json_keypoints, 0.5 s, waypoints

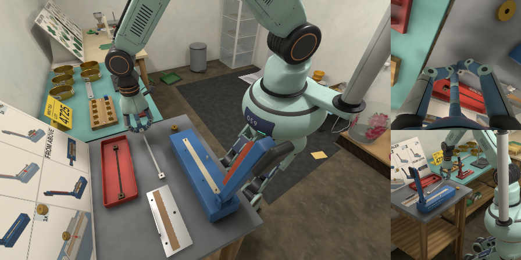R 453 -199 45, 0 0 -100, 15 99 0, 3, tips 0 -2 143, 13 4 145, -12 3 145. Base. Camera 586 342 498, -42 -61 -67, -81 58 -2
{"arm": {"points": [453.5, -198.7, 164.6, 451.7, -210.0, 44.6, 455.0, -187.4, 44.6], "thumb": [0.0, -2.4, 142.5], "index": [12.6, 3.7, 144.9], "middle": [-12.3, 3.1, 144.9]}, "base": [0.0, 0.0, 0.000]}

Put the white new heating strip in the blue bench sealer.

{"arm": {"points": [453.5, -198.9, 150.1, 450.4, -218.6, 30.1, 456.3, -178.9, 30.1], "thumb": [0.0, 9.6, 135.0], "index": [-21.4, -8.3, 118.9], "middle": [21.7, -5.9, 119.9]}, "base": [-0.1, 0.1, 0.000]}
